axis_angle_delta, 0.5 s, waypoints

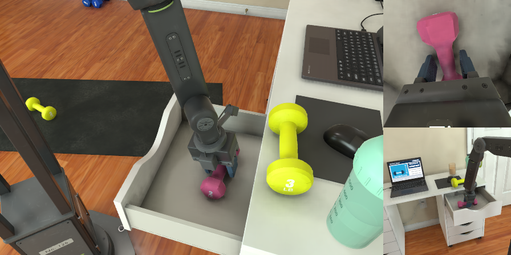R 441 -207 28, 25 -9 -96, 63 -74 23, 50. Camera 192 -555 596, 31 63 -72, 89 -46 -2

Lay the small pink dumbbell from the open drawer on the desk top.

position: 0.1 0.0 -0.3; rotation: 0.86 -0.44 0.24 0.2
